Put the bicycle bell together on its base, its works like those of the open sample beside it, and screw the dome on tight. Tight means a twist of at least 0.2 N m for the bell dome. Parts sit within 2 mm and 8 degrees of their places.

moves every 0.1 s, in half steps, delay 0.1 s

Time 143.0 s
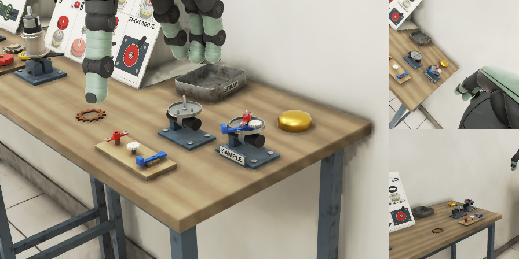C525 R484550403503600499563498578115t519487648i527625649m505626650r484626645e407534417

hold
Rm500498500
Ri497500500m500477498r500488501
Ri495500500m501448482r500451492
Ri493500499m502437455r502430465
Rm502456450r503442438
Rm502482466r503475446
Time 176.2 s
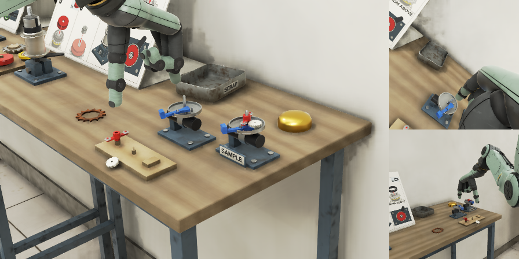C525 R476587483503600499576498565070t519495649i519615650m507553589r487549580e376555454

R482512487499510501500t500510500i500491500
R483510488500510500500t500510500i500490497
R481512488500510500500t500509498i500490491
R481512488500510500500t500510492i501490486
R483510488500508500500t501511485i502491485
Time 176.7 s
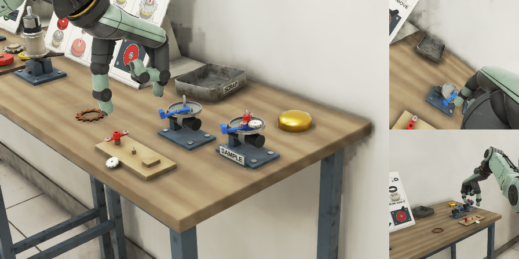C525 R471590479503600499582498557047t519509648i520598646m508553590r487549580e368557453

R488508490500506500500t502510483i502492490
R490506493499506501500t502508488i502491495
R493504496t501506495i500497499
R496502498500502500500i500497500
Rt500501499i500498500
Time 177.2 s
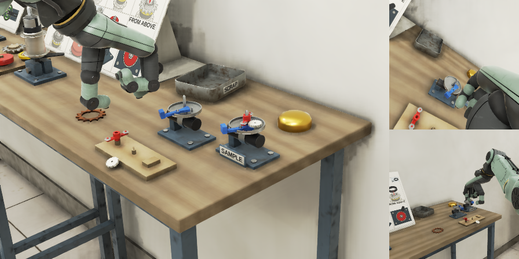C525 R468592477503600498585499552025t522525629i522584630m508553590r487549580e363557453

Rt500501499
Rt500503500
Rt500501500i500499500r500500499
R499502499500504500500
R497502500501506499500t500501500
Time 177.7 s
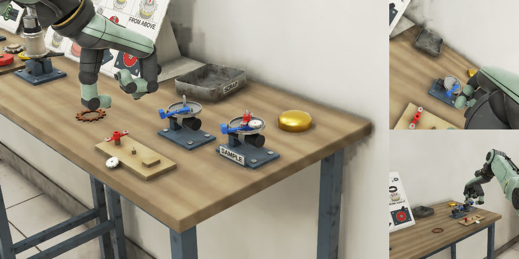C525 R468592477503600499585498552021t522528629i523582630m508553590r487549580e363557453

R496502498501510499500t500502499i500498499m500500499r500500499
R496504498503514500500t500501500i500499500m500499500r500500501
R496504498503516500500m500500501r500500501
R496504496503518500500t500502500i500498500m500500499r500500499
R495506494504520499500i500501500m500501500r500499500
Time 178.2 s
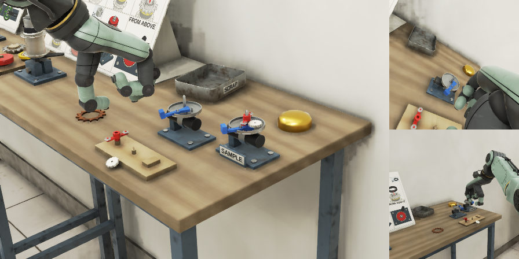C525 R467593477503600500591497542018t522529629i523581630m508552590r487549580e359557453

R493508496504522499500t500501500i500501500r500499500
R493508496504526499500t500501500m500500501r500500501
R494510497506528497500
R494512497506530497500
R493512496506532500500
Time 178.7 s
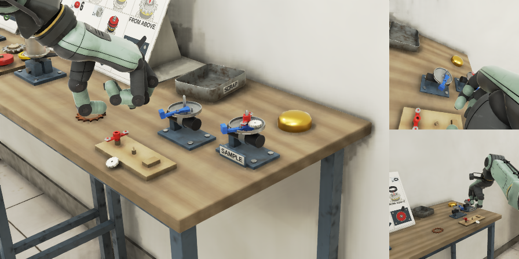C525 R466595476505600504598495520017t522531628i523582630m508553590r487548580e353558452

R493510496506532500500i500499500
R494510497506530497500
R494512497506530497500
R496514496506532500500
R496512496506532500500
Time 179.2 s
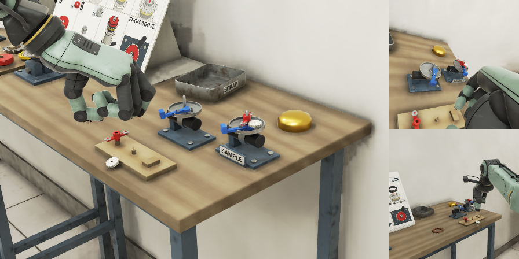C525 R464598475507599509599494489016t522532628i523581630m508553590r487548580e347558451

R496514496506532497500
R494514497506532497500
R493514498506532500500t500501500i500499500
R496512498506532500500t500502500i500498500m500500499r500500499
R497512497507532499500t500501500i500499500m500499500
